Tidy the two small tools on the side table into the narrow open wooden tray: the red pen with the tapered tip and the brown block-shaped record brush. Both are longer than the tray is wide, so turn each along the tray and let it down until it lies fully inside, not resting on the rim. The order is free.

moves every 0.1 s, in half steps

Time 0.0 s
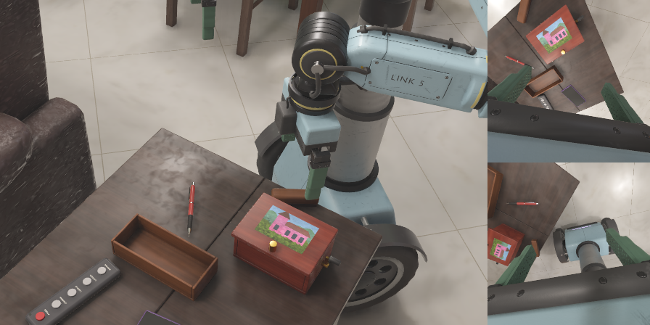C547 R491669496500600500477500597110e494630569 L532671404500600500523500403110e606620396

hold
E490500
E465500
E434500
E411500
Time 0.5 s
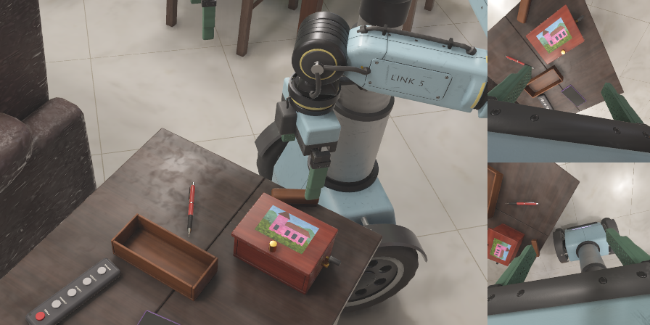C547 R491669496500600500477500597110e494630569 L532671404500600500523500403110e606620396

E407500
E426500
hold
hold
hold
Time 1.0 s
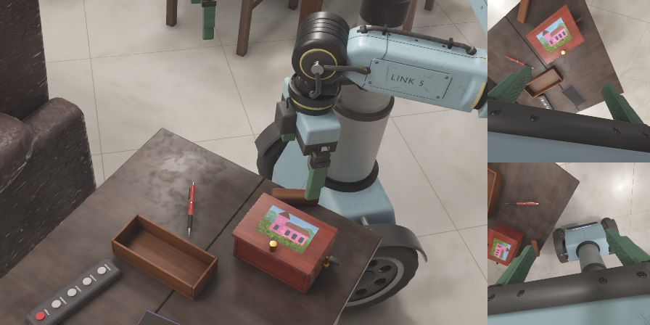C547 R491669496500600500477500597110e494630569 L532671404500600500523500403110e606620396

hold
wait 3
R500504500 L500504500
R500514500e500514500 L500514500e500514500
R500528500e500530500 L500528500e500530500
R500542500e500542500 L500542500e500542500
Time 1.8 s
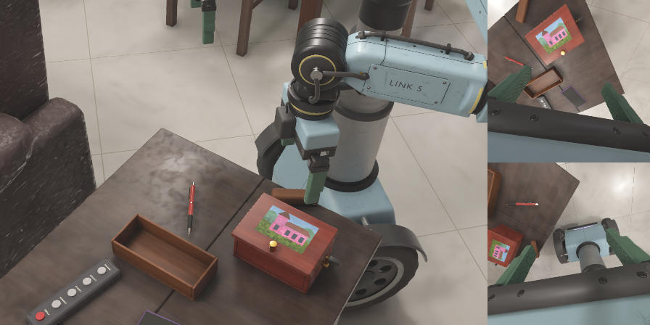C547 R491673496500600500477500597110e494633569 L532675404500600500523500403110e606623396

R500552500e500548500 L500552500e500544500
R500554500e500548500 L500554500e500546500
R500548500e500546500 L500548500e500546500
R500546500e500546500 L500546500e500546500
R500544500e500546500 L500544500e500544500
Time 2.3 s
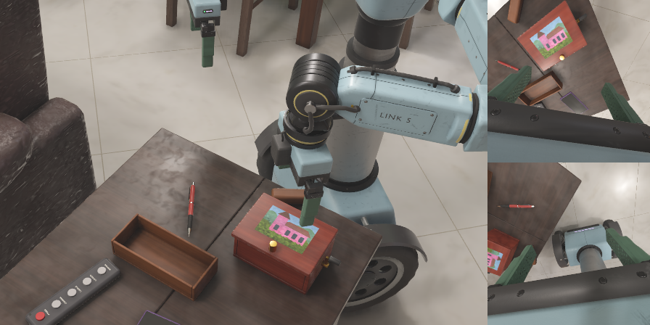C547 R491687496500600500477500597110e494646569 L532689404500600500523500403110e606635396

R500544500e500544500 L500544500e500544500
R500536500e500540500 L500536500e500544500
R500524500e498530499 L500524500e500536500
hold
hold
